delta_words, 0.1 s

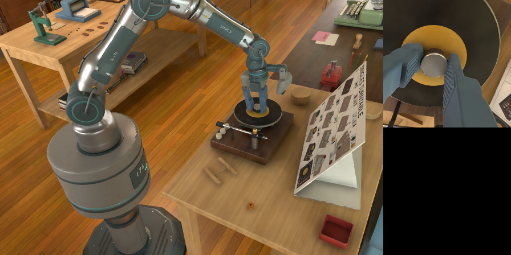R 182 771 1016, 10 99 -5, 86 -12 -50, 32. Base. Camera 876, -7 63 77, 99 10 0

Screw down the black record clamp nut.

R left 5 near 5 cw 28 open 15 B500500500
